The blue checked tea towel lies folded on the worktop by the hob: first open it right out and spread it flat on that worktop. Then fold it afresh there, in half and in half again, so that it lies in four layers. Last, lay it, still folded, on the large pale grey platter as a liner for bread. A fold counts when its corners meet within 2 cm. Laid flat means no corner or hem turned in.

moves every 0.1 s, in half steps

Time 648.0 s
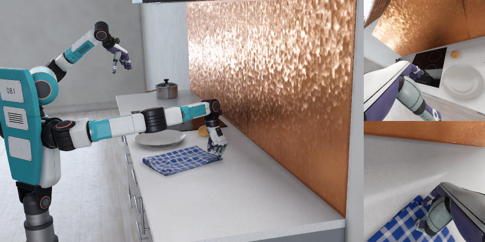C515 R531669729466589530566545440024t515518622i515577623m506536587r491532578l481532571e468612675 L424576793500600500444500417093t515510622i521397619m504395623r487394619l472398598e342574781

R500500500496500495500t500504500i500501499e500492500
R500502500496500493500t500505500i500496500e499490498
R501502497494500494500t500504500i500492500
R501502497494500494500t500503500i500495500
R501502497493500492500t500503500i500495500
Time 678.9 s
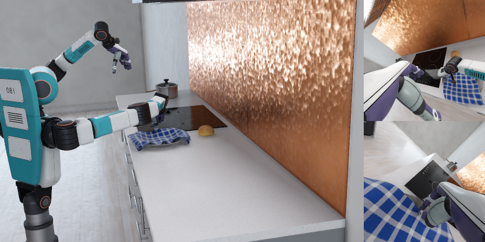C515 R458666828499600507477493597000t516539621i518550619m507533570r492529564l483531556e449617722 L424576793500600500444500417093t515510622i521397619m504395623r487394619l472398598e342574781

hold
Rt503526487i505476486m500500502r499500501l500500502
R498498501t501514495i502490496m500501508r499499505l500501508
Rt499501499i499505501m499503514r499502508l500500510
Rt499498500i498508502r500501506l500501507
Ri497508502m500503508r500501503
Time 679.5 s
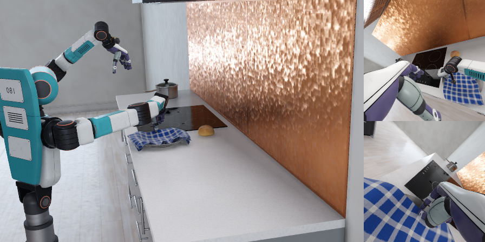C515 R458666828499600507477493597000t515538621i517556621m506535583r492530573l482531565e449617722 L424576793500600500444500417093t515510622i521397619m504395623r487394619l472398598e342574781

Rm500501505r500501503l500501502
R500498500t500496501i499504501m500501503r500501503l500501502
Rt500498500i500501500r500501503l500501502
R498498501t500496500i499503500r500501503l500501504
R498496501t500495500i499504501l500500504
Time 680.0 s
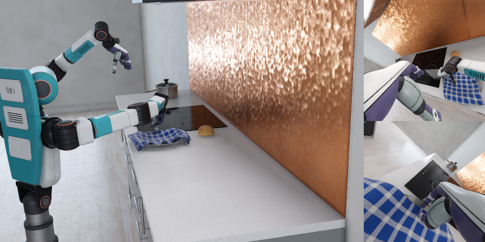C515 R458666828499600507477493597001t515534622i516562622m506537587r492531578l482533569e449617723 L424576793500600500444500417093t515510622i521397619m504395623r487394619l472398598e342574781

Rt500496500
R500498500t500496500i499503500
Rt500496500i499503500
R499498503i500503500
Ri500502500
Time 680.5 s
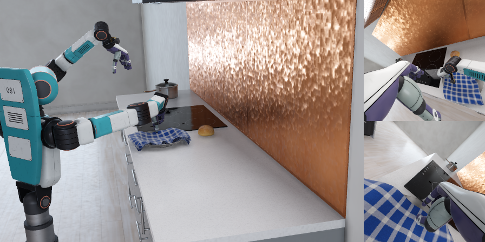C515 R458665829499600507477493597009t515528622i515567623m506537587r492532579l482532571e449617723 L424576793500600500444500417093t515510622i521397619m504395623r487394619l472398598e342574781

R498496501
R501486502
R499470504e492478509
R498452501
R501436491
